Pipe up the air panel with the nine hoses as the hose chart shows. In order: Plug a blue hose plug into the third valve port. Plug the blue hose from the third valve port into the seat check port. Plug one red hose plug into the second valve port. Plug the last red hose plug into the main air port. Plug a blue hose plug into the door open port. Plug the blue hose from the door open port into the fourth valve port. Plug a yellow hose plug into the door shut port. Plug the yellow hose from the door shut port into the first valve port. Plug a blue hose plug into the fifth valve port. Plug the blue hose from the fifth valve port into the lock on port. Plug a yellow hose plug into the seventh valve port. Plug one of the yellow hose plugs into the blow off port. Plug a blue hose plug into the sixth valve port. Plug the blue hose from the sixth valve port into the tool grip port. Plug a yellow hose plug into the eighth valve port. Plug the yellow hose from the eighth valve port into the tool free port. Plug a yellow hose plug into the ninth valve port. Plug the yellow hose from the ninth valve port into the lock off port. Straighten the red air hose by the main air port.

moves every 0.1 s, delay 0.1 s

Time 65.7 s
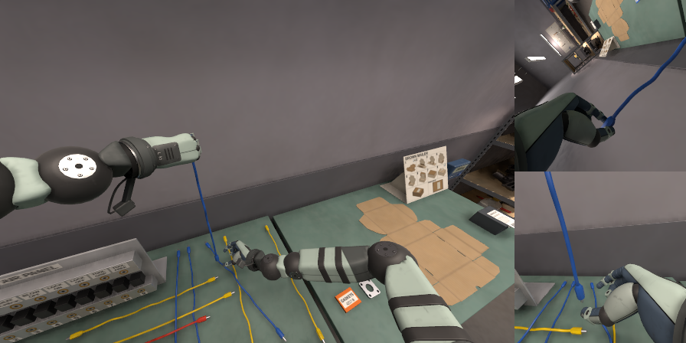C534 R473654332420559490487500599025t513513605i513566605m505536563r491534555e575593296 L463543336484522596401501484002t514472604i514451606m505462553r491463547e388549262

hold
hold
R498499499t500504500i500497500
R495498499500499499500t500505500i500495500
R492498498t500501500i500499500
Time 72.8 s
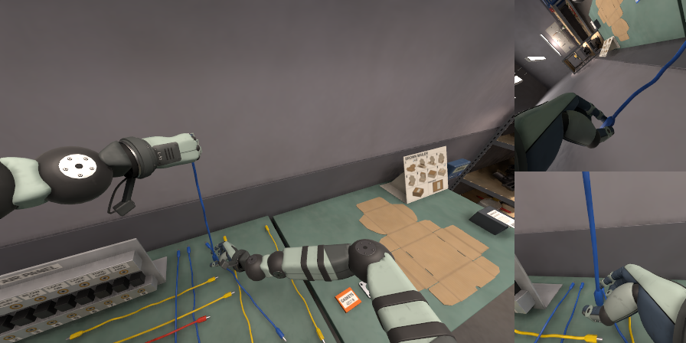C534 R461654331420559489487500599020t512517604i512562606m505537561r491534555e565594298 L463543336484522596401501484002t513471604i515451605m505462553r491463547e388549262

Rm500500501
hold
hold
hold
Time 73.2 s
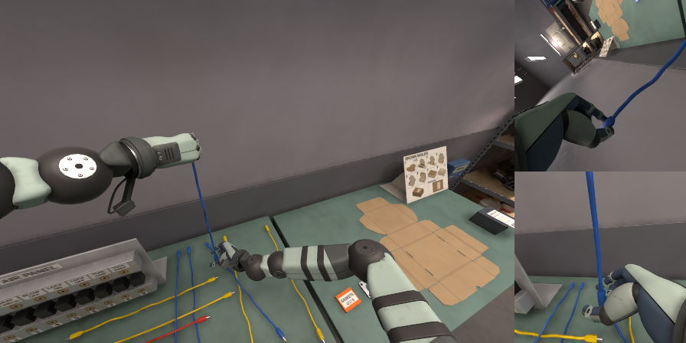C534 R461654331420559489487500599021t512516604i512562606m505537562r491534555e565594298 L463543336484522596401501484002t513471604i515451605m505462553r491463547e388549262

Rm500500501
hold
hold
hold
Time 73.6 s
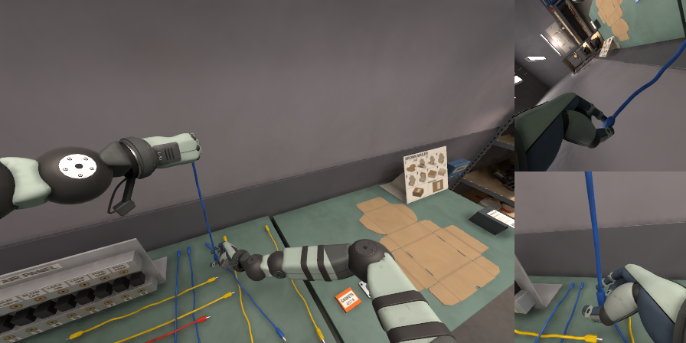C534 R461654331420559489487500599020t512516604i512562606m505537562r491534555e565594298 L463543336484522596401501484002t513471604i515451605m505462553r491463547e388549262

R502499499
R503499499
R504499499
R505499499
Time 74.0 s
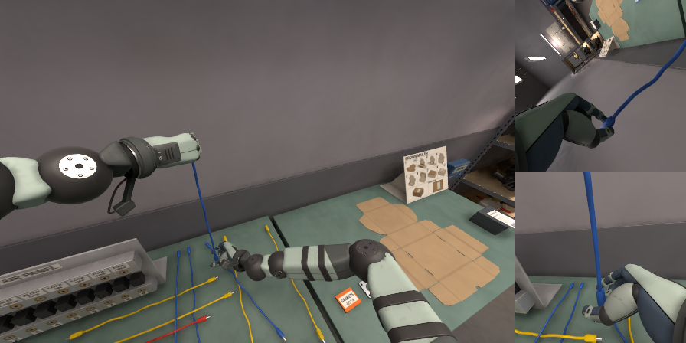C534 R462654331420559489487500599020t512516604i512562606m505537562r491534555e565594298 L463543336484522596401501484002t513471604i515451605m505462553r491463547e388549262

R506499499
R506499499501500501500
R504499499
R503500499
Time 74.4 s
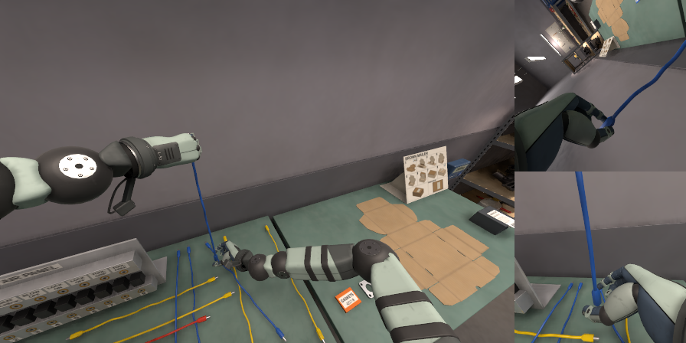C534 R464654331420559490487499599020t512516604i512562606m505537563r491534555e567594297 L463543336484522596401501484002t513471604i515451605m505462553r491463547e388549262

hold
hold
hold
R502500499t500503500i500494499
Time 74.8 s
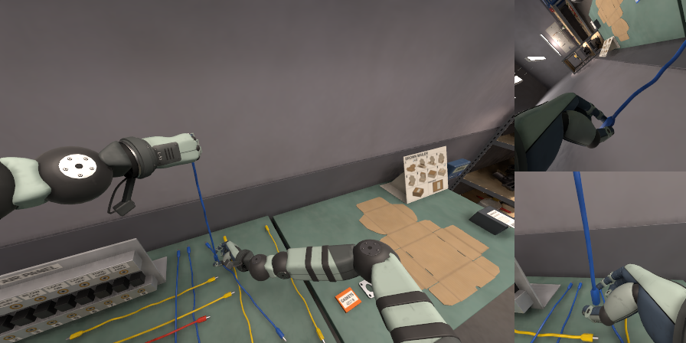C534 R464654331420559490487499599020t512516604i512562606m505537563r491534555e567594297 L463543336484522596401501484002t513471604i515451605m505462553r491463547e388549262

R502500500t500505500
R502501501 Lt502486495
R501501501t501500500i500499500
Rt501507498i502492498m500500499r500500499
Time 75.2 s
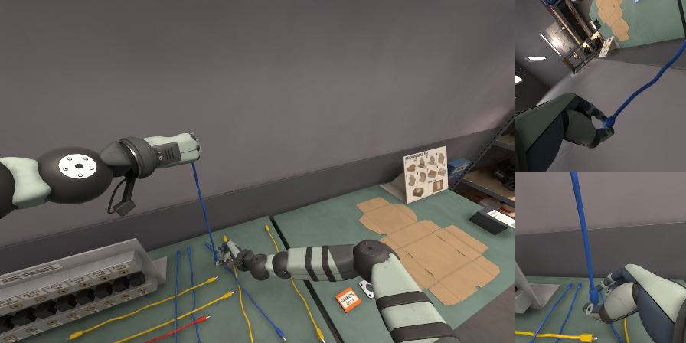C534 R464654332420559490487499599014t512521604i512557605m505537562r491534555e567594297 L463543336484522596401501484002t513471604i515451605m505462553r491463547e388549262

Rt500500501i500499500m499500500r500500501
Rt500503500i500497500m499500500r500500501
Rt501510498i501491498m500500498r500500499
Rt500502499i500500501m501500500r501500500
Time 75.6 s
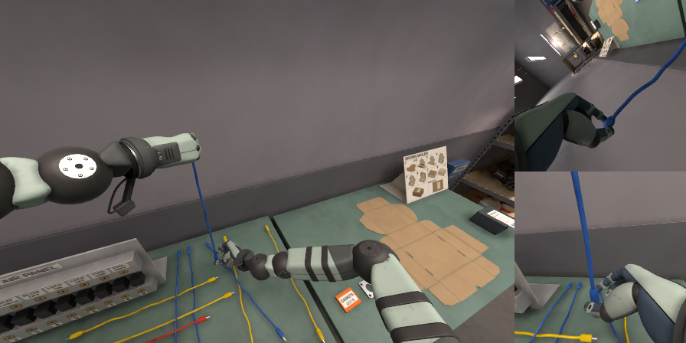C534 R464654332420559490487499599010t513523604i513554605m505537562r491534556e567594297 L463543336484522596401501484002t514471604i515451605m505462553r491463547e388549262

Rt499499501r501500500
Rt499499501i499502501m500500501r500500501
Rt500505499i500494498m500500499r500500498
Rt501509498i501491498m500500497
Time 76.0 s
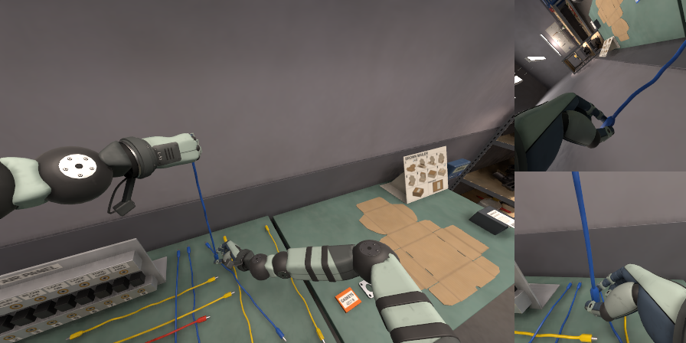C534 R464654332420559490487499599008t513525604i513553605m506537562r492534555e567594297 L463543336484522596401501484002t514471604i515451605m505462553r491463547e388549262

Rt500502500i500498500m500500501r500500501
Rm500500501r500500501
Rt500505499i501496499m499500500r499500500
R501499499t500507498i501494498m500500497r500500497
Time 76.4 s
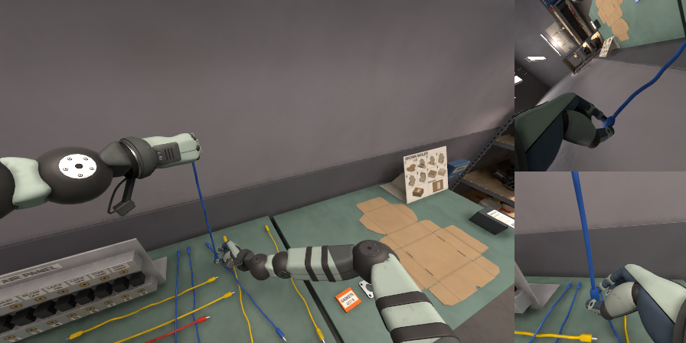C534 R464654332420559490487499599004t513527604i513551605m506537562r492534555e567594297 L463543336484522596401501484002t514471604i515451605m505462553r491463547e388549262

Rt500509498i501492498
Rt501508498m500500497
Rt501507498i501493498m500500497r500500498
Rt501507498i501492497r500500498
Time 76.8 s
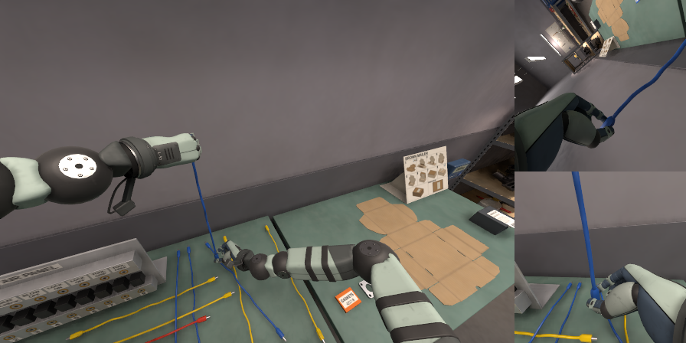C534 R464654332420559490487499599002t512529604i513550605m505537558r492534552e567594297 L463543336484522596401501484002t514471604i515451605m505462553r491463547e388549262

Rm500500497r500500498
hold
Rt501508498i501493498m500500498r500500498 Lt503486496
Rm500500498
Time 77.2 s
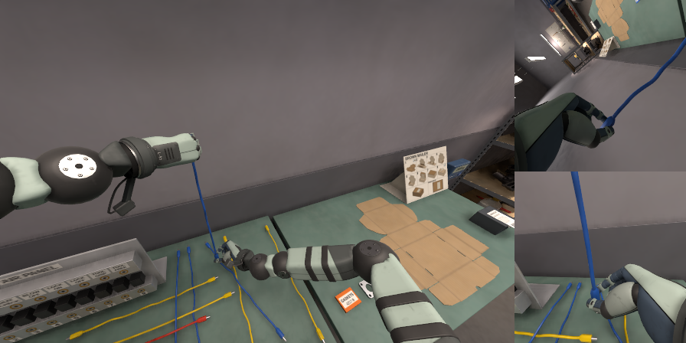C534 R464654332420559490487499599002t512528604i513549605m505537555r492534550e567594297 L463543336484522596401501484002t514471604i515451605m505462553r491463547e388549262

hold
Rm500501498r500501499
hold
Rt502509497i502490496r500501499
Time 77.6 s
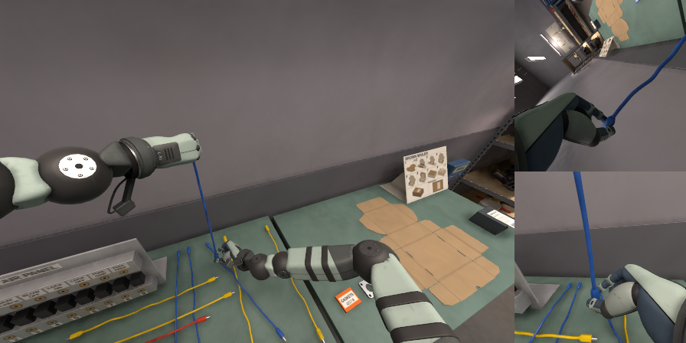C534 R464654332420559490487499599002t513529604i513550605m505537553r492534548e567594297 L463543336484522596401501484002t515472604i515451605m505462553r491463547e388549262

Rt502512496i502487495r500501499
Rt502513496
hold
Rr499501499
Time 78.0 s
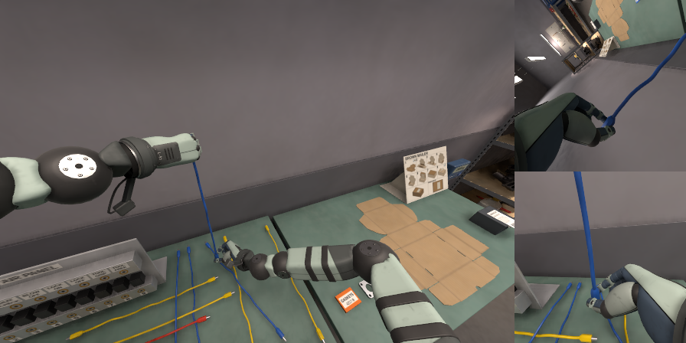C534 R464654332420559490487499599001t513529604i513549605m505538553r492535547e567594297 L463543336484522596401501484002t515472604i515451605m505462553r491463547e388549262

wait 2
R504495499501499499500 L502501499499501500500
R507491500503498497500 L503504499498501500500
R511487500505496495500 L503507499496501500500t500486495
R514485500506495494500e511484501 L504509500495501500500e502502506
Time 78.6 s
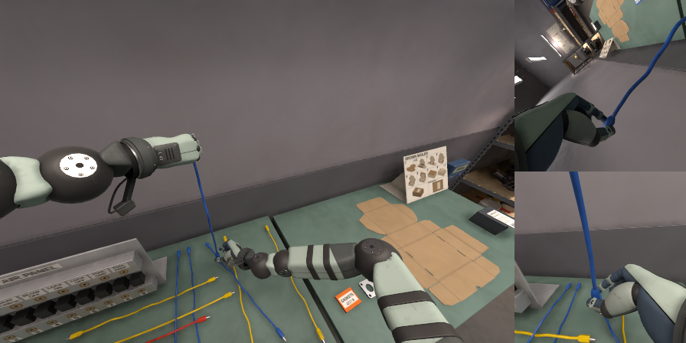C534 R466652332422561490485497599001t513529604i513549605m505538553r491536547e569590298 L463544336485524596401501484002t515472604i515451605m505462553r491463547e388549262

R517480501507493493500 L505510501494501500500
R520476501508492492500 L506512501493502500500
R521475501509491491500 L507513500492502500500
R521476500509491490500 L506513500492502500500
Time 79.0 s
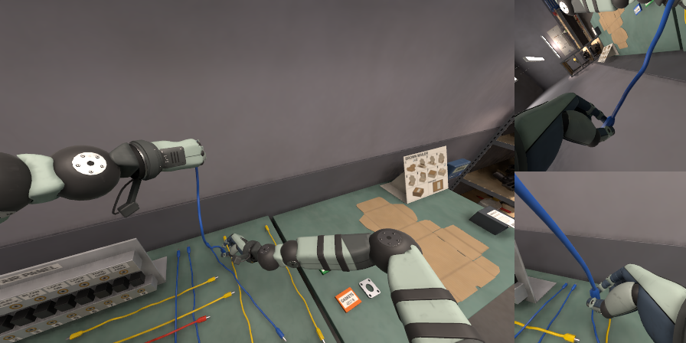C534 R474644333430571490474488596001t513529604i513549605m505538553r491536547e575579297 L465550337487534593401500487002t514472604i515451605m505462553r491463547e389549264

R521476500509492491500 L506513500492502500500
R521477500510492491500 L506514501493502500500
R521477500510491491500 L506514501493502500500
R521478500509491490500 L505513501492502500500
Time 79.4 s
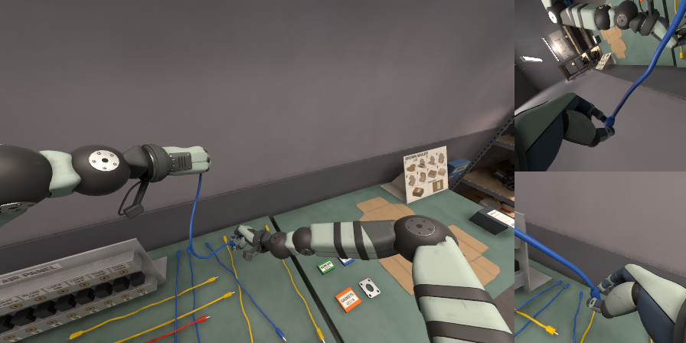C534 R481636334440579492462480590001t513529604i513549605m505538553r491536547e580570295 L467555338490543590401498489002t514472604i515451605m505462553r491463547e390549266

R521478500509492490500 L505513501492502500500
R521479500509492491500 L506514501492502500500
R521480500509492491500e512482489 L507514501493502500500
R521481500509491491500 L507513501493502500500
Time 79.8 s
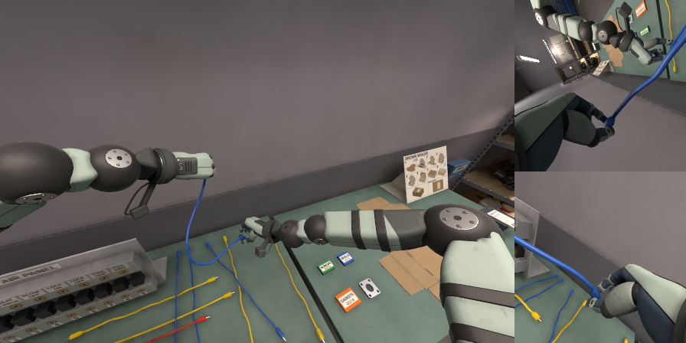C534 R491626335453588498447474580001t513529604i513549605m505538553r491536547e586557290 L469562339492554584400497493002t513472604i515451605m505462553r491463547e391549269

R521482500509491491500 L506513502492502500500
R521482500510492491500 L505514501492502500500t503486494
R521483500509492491500 L505514501493502500500
R521483500509492490500 L506514501493502500500
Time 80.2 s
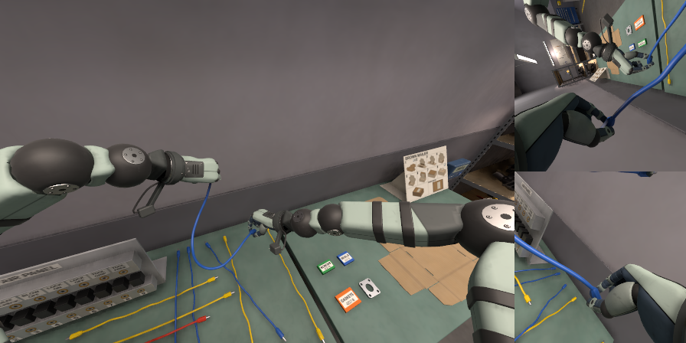C534 R499620336464593505435472571001t513529604i513549605m505538553r491536547e589551286 L471568340495562578400497495002t513472604i515451605m505462553r491463547e392548271

R521485500509492490500 L506513501492502499500
R521486500509491491500 L505513501492502499500
R521486500509491491500 L505514502493502500500
R520485499510492491500 L505514502493502500500
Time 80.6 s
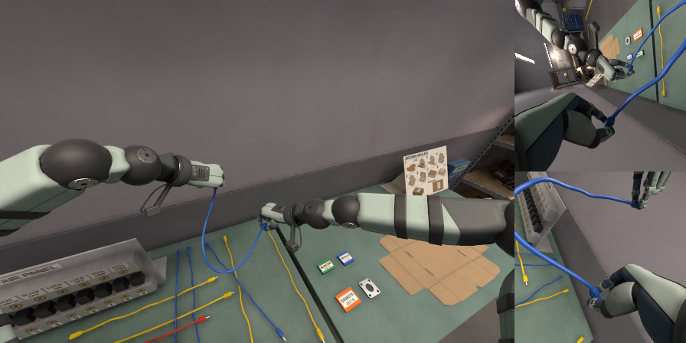C534 R508614337476596514423472558001t513529604i513549605m505538553r491536547e593544280 L473574341497571571400498499002t514472604i515451605m505462553r491463547e394549274

R520486499510492491500 L506514501492502500500
R520487500509492490500 L506513501492501500500e507504512
R521487500509492490500 L506514501492502500500
R521487499509492491500 L505514502493502500500
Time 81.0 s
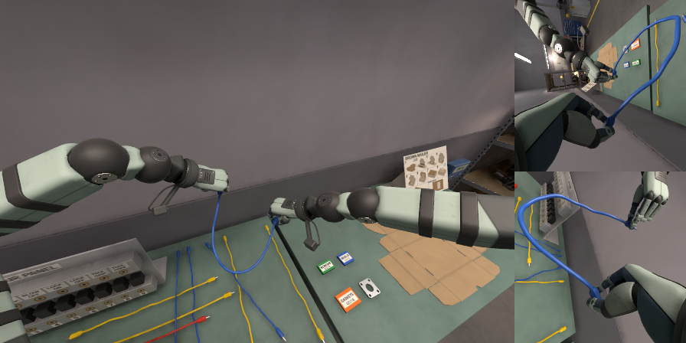C534 R517608337487596525414476544001t513529604i513549605m505538553r491536547e596539274 L475581342499578562400498502002t514472604i515451605m505462553r491463547e396550277

R521488499509491491500 L505514502493502500500
R521489499509492491500 L505514502493502500500
R521489499510492490500 L505514502492502500500
R521489499510492490500e508497489 L505514501492502500500
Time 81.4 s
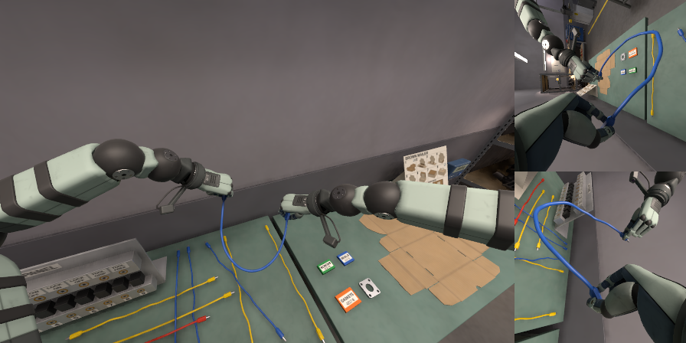C534 R526603338495593537406483530001t513530604i513549605m505538553r491536547e599535268 L477587343501584554400498505002t514472604i515451605m505462553r491463547e398551281

R521490500509491491500 L505513501493502500500
R521491500509492491500 L505514502493502500500
R518492499508493492500 L505512501493501500500
R515494499506494493500 L503510500494501499500
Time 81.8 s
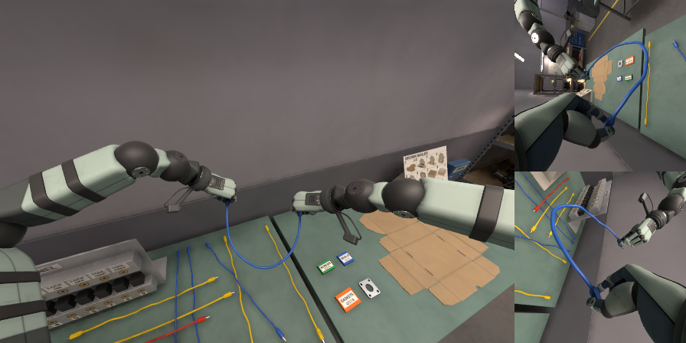C534 R535599339502587550402493517001t513530604i513549605m505538553r491536547e602534263 L479594344502590544400499508002t515472604i515451605m505462553r491463547e401552285

R511495499505496495500 L502507500496501499500
R508497499503497496500 L501505500498501500500
R504498499502498498500
L500500499499500500500
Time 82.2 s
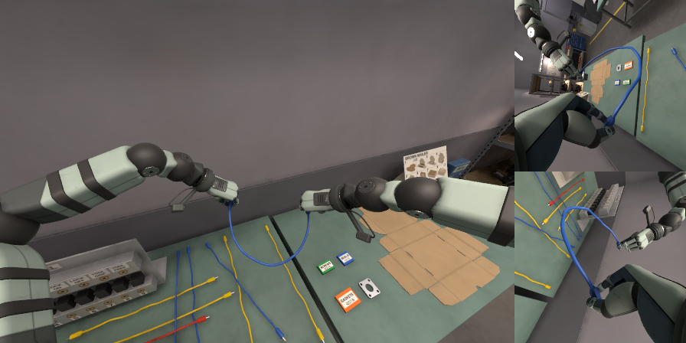C534 R540597339505582557400500509001t513530604i513549605m505538553r491536547e604533259 L480598344504593538400500510002t515472604i515451605m505462553r491463547e403553287

Lt500486496
hold
hold
hold
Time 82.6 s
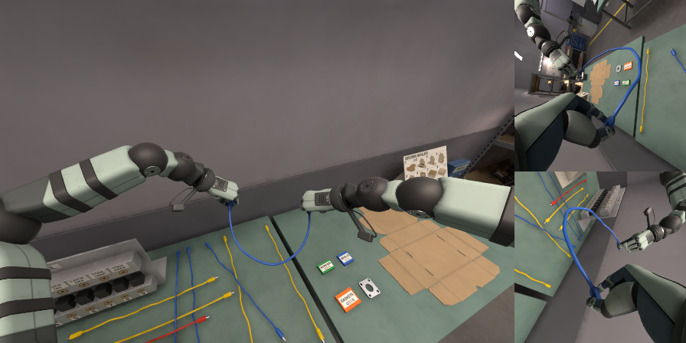C534 R540597339505582557400500509001t513530604i513549605m505538553r491536547e604533259 L480598344504593537400500509003t514472604i515451605m505462553r491463547e403553287

R499499498
hold
R499500499
hold
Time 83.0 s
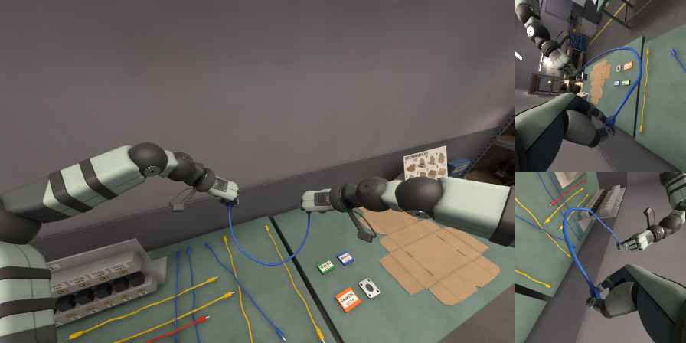C534 R540597339505582557400500509001t513530604i513549605m505538553r491536547e604533259 L480598344504593537400500509003t514472604i515451605m505462553r491463547e403553287

hold
hold
B499502501
R500499498 B498507503
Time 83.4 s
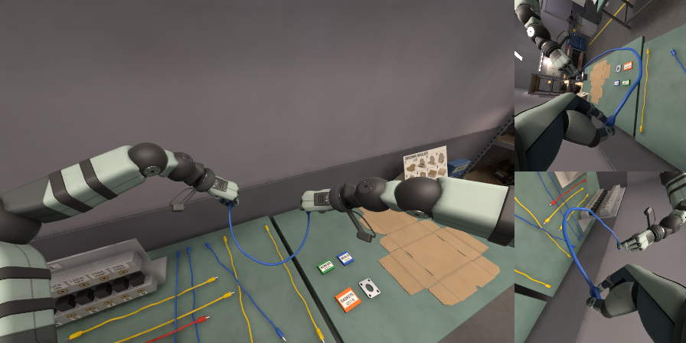C534 R540597339505582557400500509001t513530604i513549605m505538553r491536547e604533259 L480598344504593537400500509003t514472604i515451605m505462553r491463547e403553287

B495514507
B492522512
B489530516
B487537519
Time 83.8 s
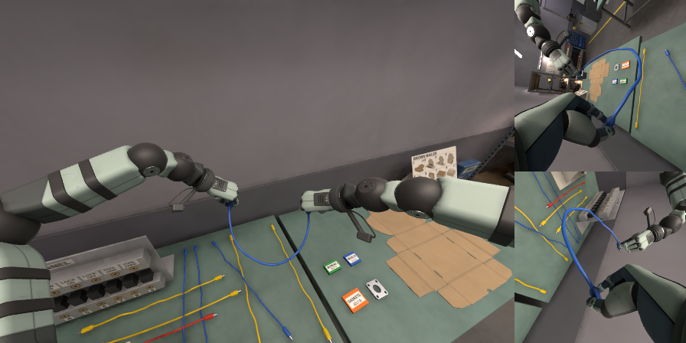C534 R539597339505582557400500509001t513530604i513549605m505538553r491536547e602533259 L479598344503593537400500509003t514472604i515451605m505462553r491463547e401553286

B484543522
B481549525
B479554527
B478558530
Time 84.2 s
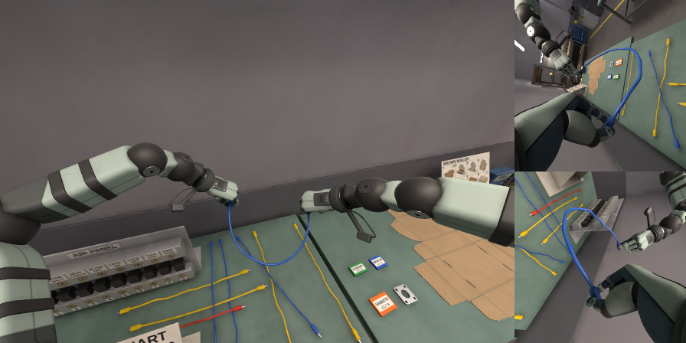C534 R540597339505582557400500509001t513530604i513549605m505538553r491536547e607533258 L480598344504593537400500509003t514472604i515451605m505462553r491463547e406553288

B477561532
B475564533
R498499499 B475566533
B474567534
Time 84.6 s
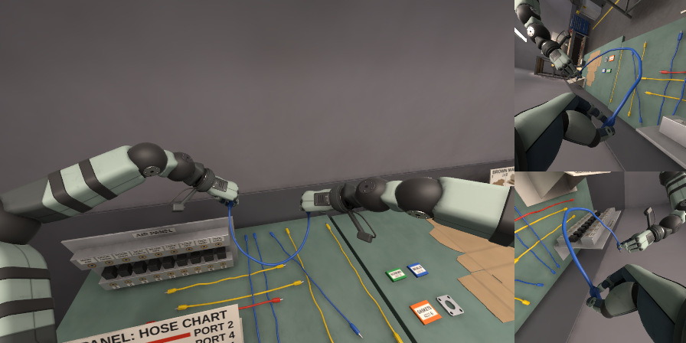C534 R540597339505582557400500509001t513530604i513549605m505538553r491536547e608533258 L480598344504593537400500509003t514472604i515451605m505462553r491463547e408552289

B474566535
B475564534
B476563532
B477561531
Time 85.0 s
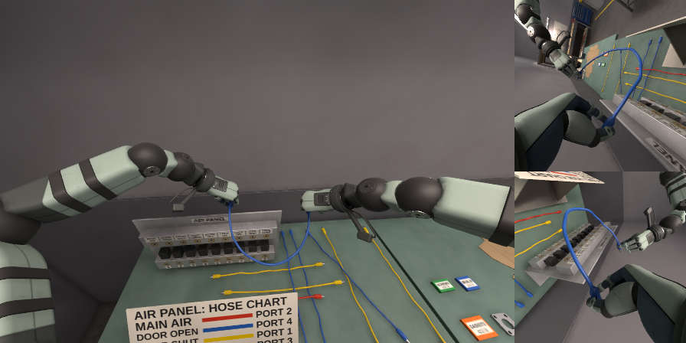C534 R540597339505582557400500509001t513530604i513549605m505538553r491536547e609533259 L480598344504593537400500509003t514472604i515451605m505462553r491463547e408553289

B478557529
B480552527
B483546524
L504499498 B485541522
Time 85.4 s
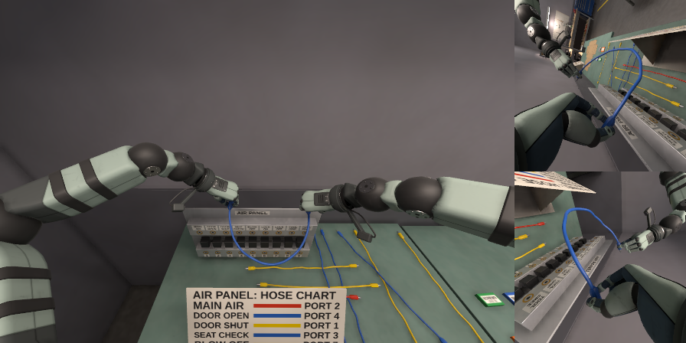C534 R540597339506582557400501509001t513530604i513549605m505538553r491536547e608533259 L481598344504593537400501509003t514472604i515451605m505462553r491463547e408553289

B487534518
B490528514
B493520510
B496512506
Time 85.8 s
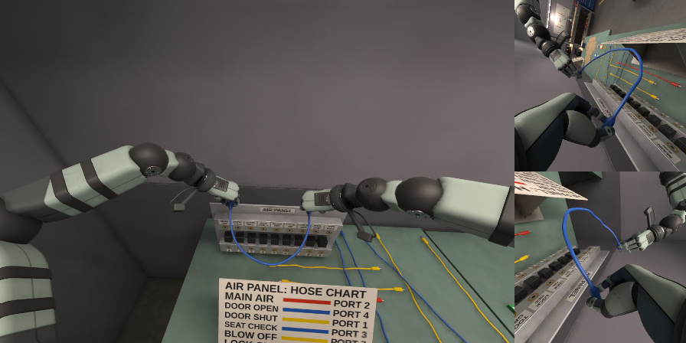C534 R541597340506582557400500509001t513530604i513549605m505538553r491536547e606533259 L481598345504593537400501509003t514472604i515451605m505462553r491463547e406553288

hold
hold
B500500500
hold
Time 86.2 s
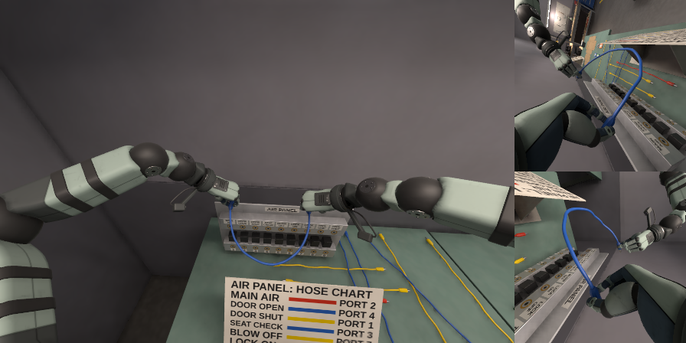C534 R540597340505582557400500509001t513530604i513549605m505538553r491536547e604533259 L481598345504593537400500509003t514472604i515451605m505462553r491463547e404552287

hold
hold
hold
hold
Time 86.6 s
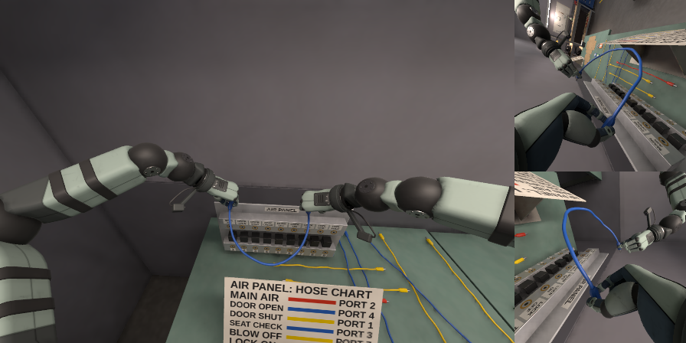C534 R540597339505582557400500509001t513530604i513549605m505538553r491536547e604533259 L480598344504593537400500509003t514472604i515451605m505462553r491463547e404553287

hold
R501501499 L502504499
R500502498 L503509498
R499504498 L504515498
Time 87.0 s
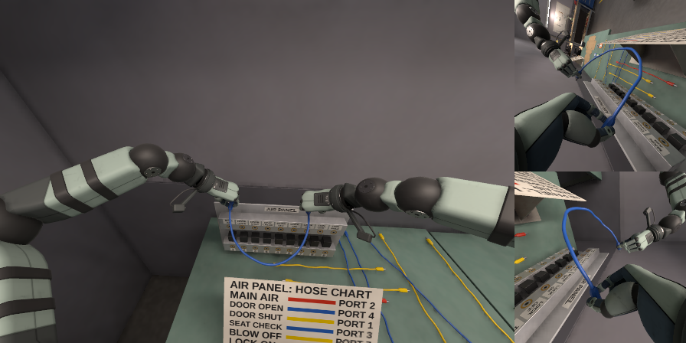C534 R540598339505582557400500509001t513530604i513549605m505538553r491536547e604533259 L481599344504593537400500509003t514472604i515451605m505462553r491463547e403553287

R498506499 L505520498501499500500
R498508499 L507526498
R499510499499499500500 L508531499501499500500
R499510499 L509533499
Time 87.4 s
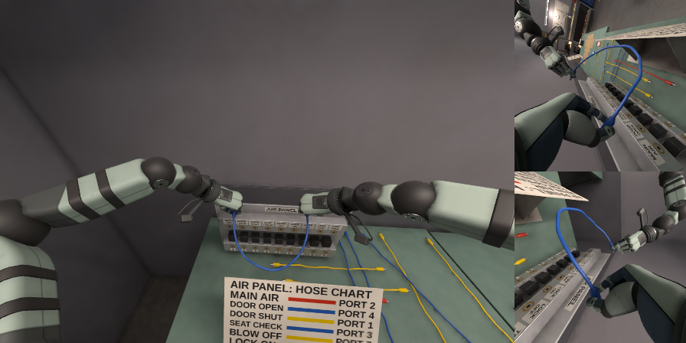C534 R539601339505582557400500509001t513530604i513549605m505538553r491536547e604534261 L483608344503593537400500508003t514472604i515451605m505462553r491463547e404556289

R500510500t501513495 L509532498
R499511499 L508532498501499500500
R499511498 L508532498e504519509
R499510499500499500500 L508532498501499500500
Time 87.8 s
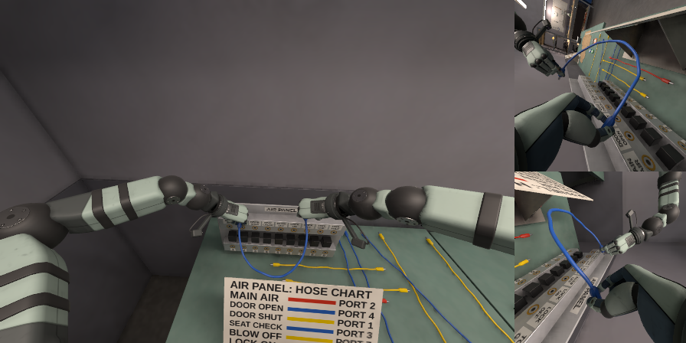C534 R539605340505582556400500508001t513530604i513549605m505538553r491536547e603536263 L487623344502592538400500507003t514472604i515451605m505462553r491463547e405561292

R499510499 L508532498
R498510499 L508533498501499500500
R498510499499500501500 L509532498
R499510499 L509532498
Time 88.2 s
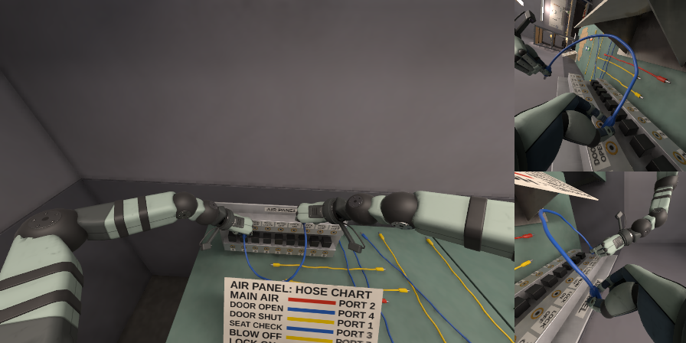C534 R538610340504583556400500507001t513530604i513549605m505538553r491536547e603537265 L490637344502592539400499506003t514472604i515451605m505462553r491463547e407569296

R499510499 L510532498
R499510499500499500500 L511532498
R498511499 L512532498e513522508
R499510500e499507507 L511532498
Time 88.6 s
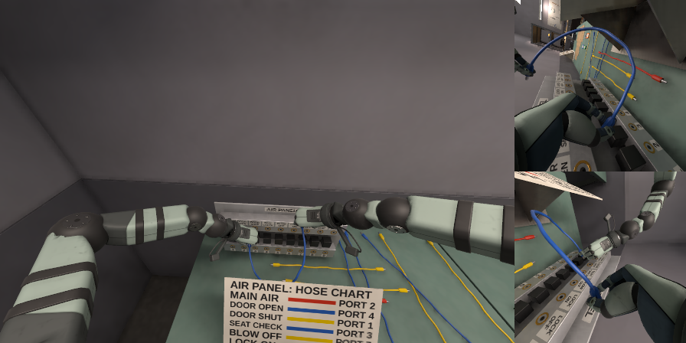C534 R538615340503583555400500507001t513530604i513549605m505538553r491536547e603539267 L495651344502592539400499506003t514472604i515451605m505462553r491463547e412575299

R499510499499500500500 L509532498e512522506
R499508499 L507530498t501483494i501516494
R499512498499499500500 L505533498
R498508499 L503526501t501485495i502514495
